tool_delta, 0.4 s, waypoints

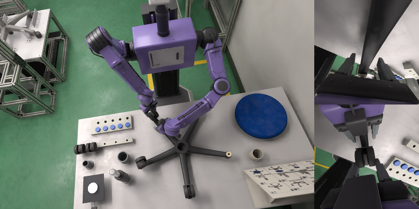R -142 1072 492, 1 100 0, -72 0 -70, 50. L -92 1157 437, -39 83 40, -72 0 -69, 64. Base. Camera 1211, -8 89 45, 100 9 0

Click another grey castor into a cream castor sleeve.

R500500499500500500490 L507463423521500532500 B500500500
